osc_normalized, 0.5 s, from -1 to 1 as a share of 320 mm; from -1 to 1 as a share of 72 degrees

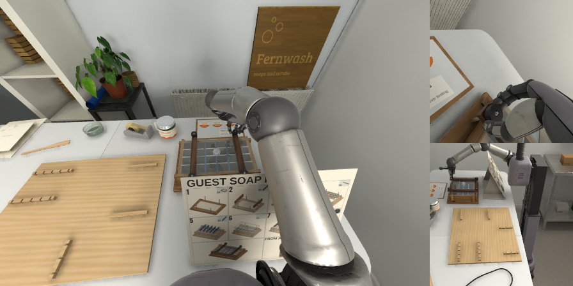R 595 -149 101, 0 0 -100, 2 -100 0, 26, tips 13 20 105, 21 58 105, 6 59 106, -8 36 47. Base. Head -6 49. Camera 130 -9 562, 66 -6 -75, -10 -100 0

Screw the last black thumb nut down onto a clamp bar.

[0.001, 0.000, 0.001, 0.006, 0.000, 0.693, 0.10, 0.000, -0.008, 0.000, -0.002, 0.006, 0.000, 0.000, 0.006, 0.000, 0.000, -0.005, 0.020, 0.000, 0.000, 0.000, 0.000, 0.000]
